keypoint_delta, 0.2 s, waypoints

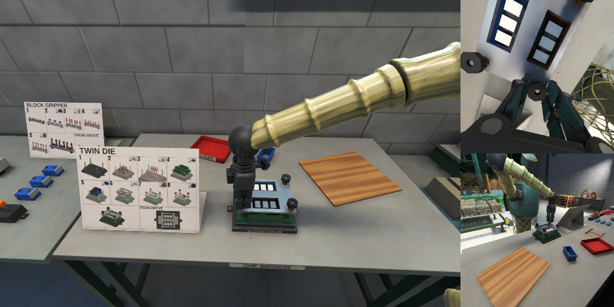R 39 522 424, 1 100 1, 11 1 -99, 31. Base. Camera 659, 0 62 79, 100 0 0

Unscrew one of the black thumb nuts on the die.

R500499501482501482515500516 B500500500
